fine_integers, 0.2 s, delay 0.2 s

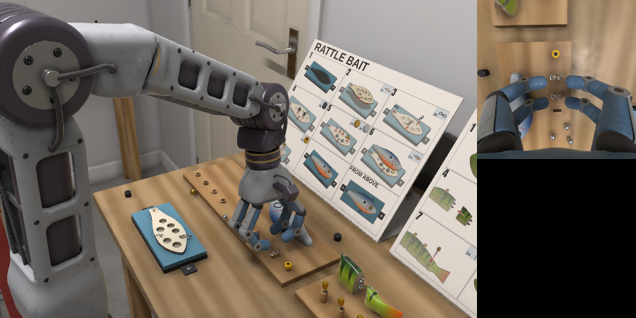R 669 40 34, 0 -21 -98, -100 -1 0, 25, tips 18 -20 131, 18 21 130, -18 20 131, -18 -20 131. Camera 292 -506 589, 43 75 -50, 87 -49 0
66876,4019,3357,21218,-20996,2205,2483,1844,-2026,13062,1842,2057,13041,-1842,2031,13058,-1842,-2013,13051

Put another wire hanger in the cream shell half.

66885,4016,2756,21223,-21007,2238,2433,1845,-2067,13147,1842,2003,13028,-1842,2004,13033,-1842,-1968,13042
